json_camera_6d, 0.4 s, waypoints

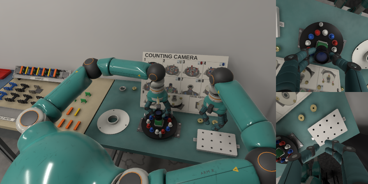R 299 130 812, 10 75 65, 70 41 -58, 13, tips 0 -15 146, 12 15 146, -12 15 147. L 94 100 927, 10 75 65, -99 3 11, 30, tips 0 24 145, 12 -23 146, -12 -22 147. Base. Camera 789, -9 -75 -65
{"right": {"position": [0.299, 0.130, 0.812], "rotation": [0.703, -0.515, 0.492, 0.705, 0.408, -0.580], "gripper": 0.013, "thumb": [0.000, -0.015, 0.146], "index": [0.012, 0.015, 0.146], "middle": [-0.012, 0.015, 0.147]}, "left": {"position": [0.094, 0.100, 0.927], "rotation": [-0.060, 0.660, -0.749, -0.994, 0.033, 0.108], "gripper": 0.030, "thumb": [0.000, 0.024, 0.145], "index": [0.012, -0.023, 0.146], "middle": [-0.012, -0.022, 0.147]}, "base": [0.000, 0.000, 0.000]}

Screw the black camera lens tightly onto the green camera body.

{"right": {"position": [0.299, 0.130, 0.812], "rotation": [0.703, -0.515, 0.492, 0.705, 0.408, -0.580], "gripper": 0.014, "thumb": [0.000, -0.016, 0.146], "index": [0.012, 0.015, 0.146], "middle": [-0.012, 0.015, 0.147]}, "left": {"position": [0.094, 0.100, 0.927], "rotation": [0.055, 0.652, -0.756, -0.994, 0.107, 0.020], "gripper": 0.034, "thumb": [0.000, 0.027, 0.145], "index": [0.012, -0.026, 0.146], "middle": [-0.012, -0.025, 0.147]}, "base": [0.000, 0.000, 0.000]}
